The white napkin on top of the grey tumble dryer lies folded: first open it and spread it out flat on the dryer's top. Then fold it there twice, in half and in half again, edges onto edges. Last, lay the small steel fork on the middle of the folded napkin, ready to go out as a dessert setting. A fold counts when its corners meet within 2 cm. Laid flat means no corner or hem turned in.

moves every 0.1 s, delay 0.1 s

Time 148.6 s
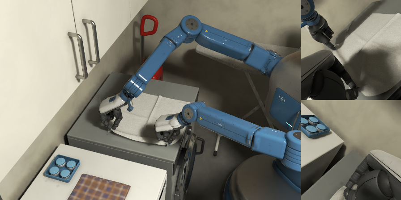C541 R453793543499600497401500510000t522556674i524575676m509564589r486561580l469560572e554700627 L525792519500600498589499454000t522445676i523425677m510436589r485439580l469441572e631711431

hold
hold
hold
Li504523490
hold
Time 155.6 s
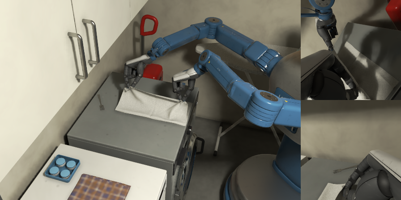C541 R475779611480577440404497528000t523556675i526575676m509564589r486561580l469560572e604745713 L546780584491596473587494450000t522445676i524425677m510436589r485439580l469441572e610708480

R507519516495501500500 L507520515e492521519
R506515511496501500500 L506515511499500501500e492527513
R504508506 L504507506e495519508
Le498508504
L501499499
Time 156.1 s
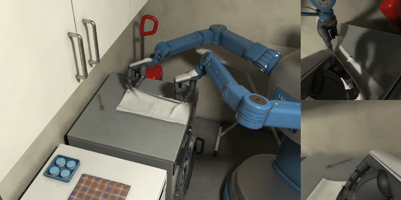C541 R478790621479571432405500530000t523556675i526575676m509564589r486561580l469560572e613757717 L549790594490595469586493450000t522445676i524425677m510436589r485439580l469441572e607718488

hold
hold
hold
R501498500
hold
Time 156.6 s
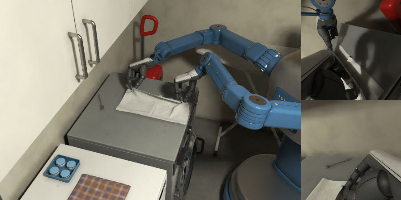C541 R478790621479571433405500530000t523556675i526575676m509564589r486561580l469560572e613757717 L549790594490595469586493450000t522445676i524425677m510436589r485439580l469441572e606719488

hold
hold
hold
hold
hold
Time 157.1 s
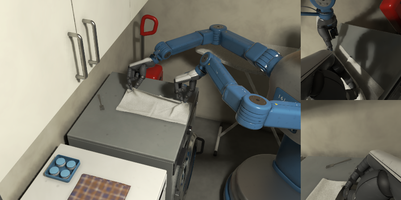C541 R478790621479571433405500530000t523556675i526575676m509564589r486561580l469560572e612756717 L549790594490595469586493450000t522445676i524425677m510436589r485439580l469441572e607718488

hold
hold
hold
hold
hold
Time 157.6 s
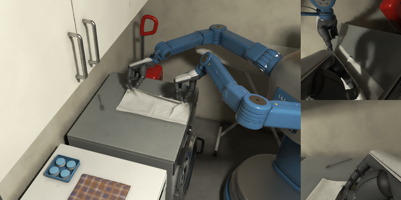C541 R478790621479571433405500530000t523556675i526575676m509564589r486561580l469560572e612756717 L549790594490595469586493450000t522445676i524425677m510436589r485439580l469441572e607718488

hold
hold
hold
hold
hold
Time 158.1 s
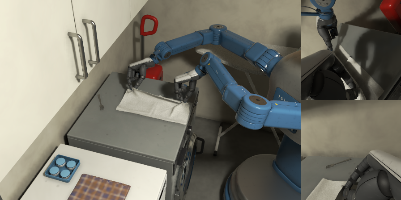C541 R478790621479571433405500530000t523556675i526575676m509564589r486561580l469560572e612756717 L549790594490595469586493450000t522445676i524425677m510436589r485439580l469441572e607718488

hold
hold
hold
hold
hold
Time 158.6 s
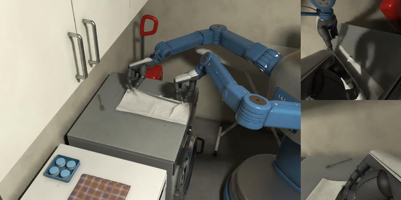C541 R478790621479571433405500530000t523556675i526575676m509564589r486561580l469560572e612756717 L549790594490595469586493450000t522445676i524425677m510436589r485439580l469441572e607718488

hold
hold
hold
hold
hold
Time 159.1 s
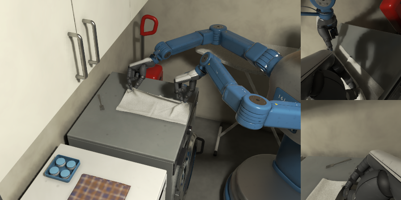C541 R478790621479571433405500530000t523556675i526575676m509564589r486561580l469560572e612756717 L549790594490595469586493450000t522445676i524425677m510436589r485439580l469441572e607718488

hold
hold
hold
hold
hold
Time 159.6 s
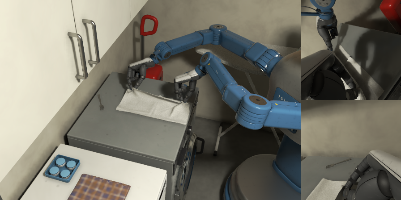C541 R478790621479571433405500530000t523556675i526575676m509564589r486561580l469560572e612756717 L549790594490595469586493450000t522445676i524425677m510436589r485439580l469441572e607718488

hold
hold
hold
hold
hold
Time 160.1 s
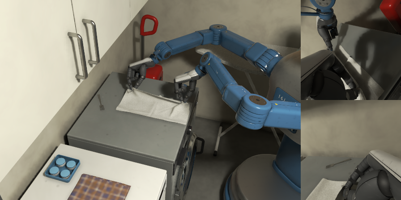C541 R478790621479571433405500530000t523556675i526575676m509564589r486561580l469560572e612756717 L549790594490595469586493450000t522445676i524425677m510436589r485439580l469441572e607718488

hold
hold
hold
hold
hold
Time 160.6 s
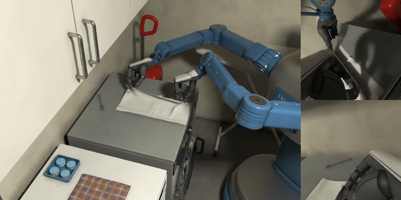C541 R478790621479571433405500530000t523556675i526575676m509564589r486561580l469560572e612756717 L549790594490595469586493450000t522445676i524425677m510436589r485439580l469441572e607718488

hold
hold
hold
hold
hold
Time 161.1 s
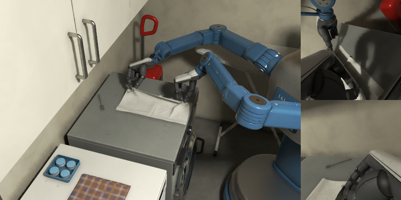C541 R478790621479571433405500530000t523556675i526575676m509564589r486561580l469560572e612756717 L549790594490595469586493450000t522445676i524425677m510436589r485439580l469441572e607718488

hold
R502500503 L502500500
R503501507 L502501500
R503502508500500501500 L502503500
R503502508 L502503500
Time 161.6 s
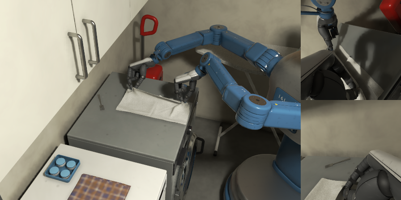C541 R478791622479571433405500530000t523556675i526575676m509564589r486561580l469560572e614758717 L549791594490595469586493450000t522445676i524425677m510436589r485439580l469441572e606719488

R503503507 L503503500
R503503506 L503503500
R502501503
hold
hold
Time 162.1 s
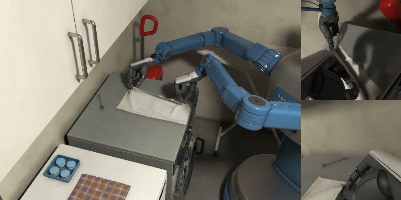C541 R479793626478571433405500530000t523556675i526575676m509564589r486561580l469560572e616761718 L549793594490595469586493450000t522445676i524425677m510436589r485439580l469441572e606720488

hold
hold
hold
hold
hold
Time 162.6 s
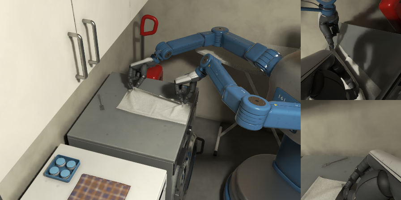C541 R479793626478571433405500530000t523556675i526575676m509564589r486561580l469560572e616761718 L549793594490595469586493450000t522444676i524425677m510436589r485439580l469441572e606720488

hold
hold
hold
hold
hold
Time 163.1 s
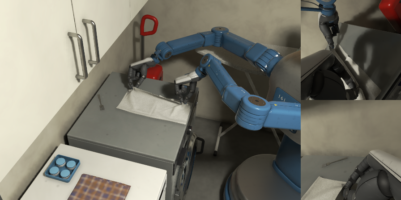C541 R479793626478571433405500530000t523556675i526575676m509564589r486561580l469560572e616761718 L549793594490595469586493450000t522444676i524425677m510436589r485439580l469441572e606720488

hold
hold
hold
hold
hold
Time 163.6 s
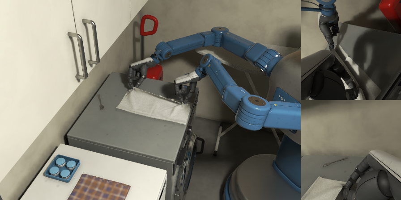C541 R479793626478571433405500530000t523556675i526575676m509564589r486561580l469560572e616761718 L549793594490595469586493450000t522444676i524425677m510436589r485439580l469441572e606720488

hold
hold
hold
hold
hold
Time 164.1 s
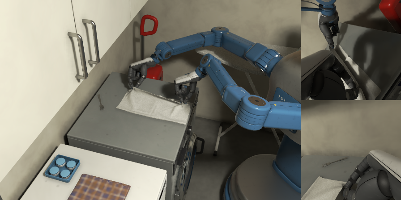C541 R479793626478571433405500530000t523556675i526575676m509564589r486561580l469560572e616761718 L549793594490595469586493450000t522444676i524425677m510436589r485439580l469441572e606720488

hold
hold
hold
Rt501516494i501485494m500500502r500500501l501499501 Lt502481493i503518493m499501502r500501501l501501501
Rt499501499i499501499m500497505r500500505l500500504 Lt500498498i500501498m499503506r500500505l500500504
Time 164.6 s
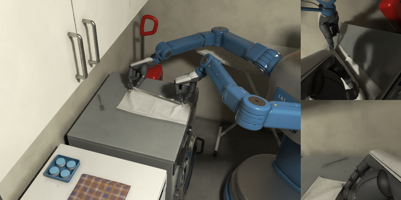C541 R479793626478571433405500530000t523556675i526575676m509564589r486561580l469560572e616761718 L549793594490595469586493450000t522444676i524425677m510436589r485439580l469441572e606720488

Rt498486501i497516501m500496510r500497511l501497509 Lt500513501i498484501m500504511r500503511l501503509
Rt499483502i497519502m500499508r500498506l501497510 Lt499518501i498483501m500501508r500502506l501503510
Rt500484502i497516502m500500506r500499503 Lt500517502i498482502m500500505r500501503
Rt500493501i498506501r500500503l501499503 Lt500507500i499493500m500500503r500500503l501501503
Rt500498500m499500503 Lt500501500m500500503
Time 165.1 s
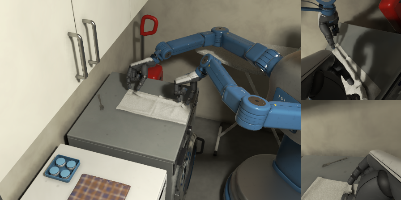C541 R479793626478571433405500530016t521540677i522593678m509561600r486558589l469556583e616761718 L549793594490595469586493450016t521461677i522408678m509439600r486442589l469444583e606720488

Rm499500503r500500503 Lm500500503r500500503l501500501
Rm500501503r500499502 Lm499499503r500501502
Rr500499502 Lr500501502
Rm500501502
hold
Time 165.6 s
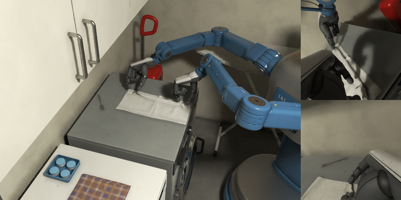C541 R479793626478571433405500530019t522538677i521595678m509561604r486557593l470555584e616761718 L549793594490595469586493450019t521462677i521405678m509439604r486443593l470444585e606720488

Li500501500
hold
hold
R502490497505500498500t500498500i500502500 L499493498502498499500t500503500i500498500
R502482493510500497500t500494500i500505500 L496488496505497499500t500507500i500494500
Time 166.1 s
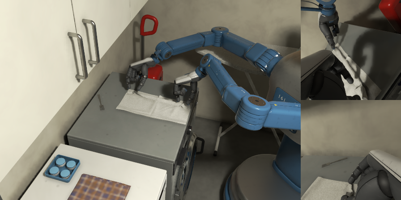C541 R479793626478571433405500530019t522538677i521595678m509561605r486557594l470555584e616761718 L549793594490595469586493450019t521462677i522404678m509438605r486443593l470444585e606720488

R502480485514500495500t500491500i500508500 L493488491507496498500t500510500i500491500
R503485479517500494500t500490500i500510500 L491492487508496498500t500509500i500491500
R503489475520500494500t500491500i500509500 L491495487508497498500i499494500
R503494474521500494500 L491498488507497499500
R504498474521499494500 L491501488507497499500
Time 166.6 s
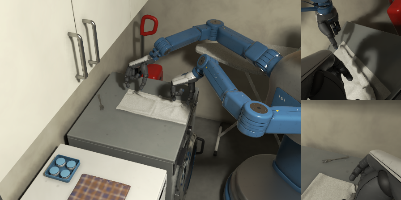C541 R480787619485587453405500531037t521526677i522607678m509561605r486557594l470555584e603744713 L545789590495598480589496455036t521473677i522394678m508438605r486443593l470444585e607723480

R504503475520499493500e461452467 L490504486508497498500
R503510479518499494500e465459466 L491509488507496498500
R503517483515500495500e470468468 L494515492506496498500
R502516490511500497500 L497516496504497499500
R502514495508500498500 L499513498e499510500
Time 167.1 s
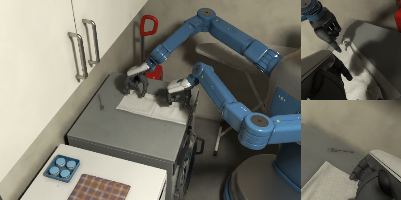C541 R482791610495598483405500530041t521523677i521609678m509561605r486557594l470555584e585721698 L540792586499600492591498460037t521474677i521393678m508438605r486443593l470444585e607731472

R502507498 L501506500e499502503
L502501500e499502503
Le499502503
hold
L501499501
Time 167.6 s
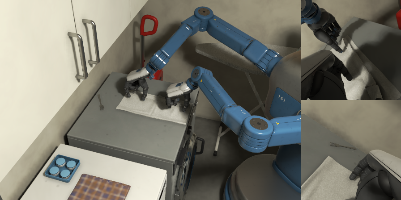C541 R482796609497600492405500531041t521523677i521609678m509561605r486557594l470555584e582718693 L540797585500600494592498461037t521474677i521393678m508438605r486443593l470444585e607732471

R503498506 L503499506
R505498513 L506498513501499500500
R507499517 L508498517
R507499517500499500500 L508499517
R506499516 L507499517
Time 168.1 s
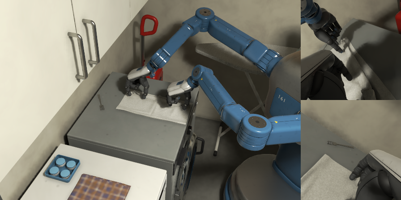C541 R483796613497600492405500531041t521523677i521609678m509561605r486557594l470555584e585721697 L541797590500600495593498462037t521474677i521393678m508438605r486443593l470444585e607733474

R506498516 L507499516500500501500
R507498516 L507499516
R506499514 L507499515
R504499509 L505498509
hold
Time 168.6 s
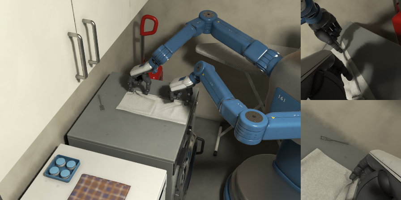C541 R486797622497600492405500530041t521523677i521609678m509561605r486557594l470555584e591728704 L544797599499600495593499462037t521474677i521393678m508438605r486443593l470444585e605733482

hold
hold
hold
R501494497 L501498499
R500491493 L501498498501501501500
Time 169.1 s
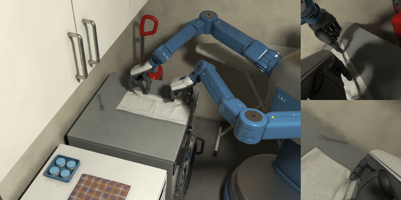C541 R486797622497600492405500530041t521523677i521609678m509561605r486557594l470555584e592729704 L544797599499600495593499462037t521474677i521393678m508438605r486443593l470444585e605733482

R498493489 L501498497
R498498488 L501499497
R499503490500501501500 L501500498
R500505495 L501501498
R501503498500500501500
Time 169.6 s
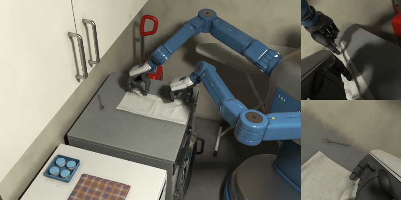C541 R485795618497600492405500530041t521523677i521609678m509561605r486557594l470555584e588724701 L544797599498600496592500461037t521474677i521393678m508438605r486443593l470444585e605733480

hold
hold
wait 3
L501499499
R502499500
hold
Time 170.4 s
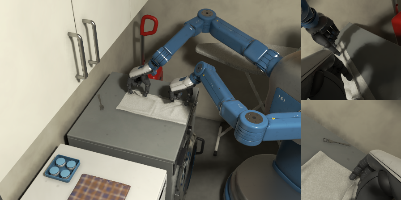C541 R485797617496600492405499530041t521523677i521609678m509561605r486557594l470555584e588724701 L544797598498600496592500461037t521474677i521393678m508438605r486443593l470444585e605734480

R501499499 L501500500
R501499499
hold
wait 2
R501499500
R501500500 L502500499
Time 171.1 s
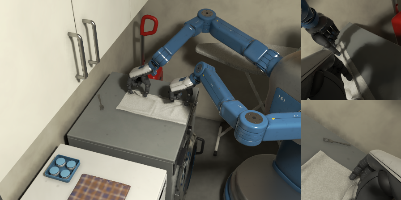C541 R485797617496600492405499530041t521523677i521609678m509561605r486557594l470555584e588724701 L544798598498600496592500461037t521474677i521393678m508438605r486443593l470444585e605734480

R501501499
R502500499
L501499500
R502499500
hold
hold
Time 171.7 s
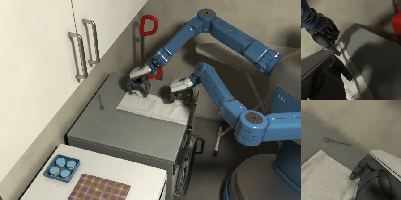C541 R485798617496600492405499530041t521523677i521609678m509561605r486557594l470555584e588725701 L544798598498600496592500461037t521474677i521393678m508438605r486443593l470444585e605734480

hold
R501499500t500498500i500502500 L502500501500500501500t500503500i500498500
R502499502t500495500i500505500 L503500503t500505500i500495500
R503499507t500496500 L505499506t500504500
R503499511 L506499509i500496500
R502499513 L508499511
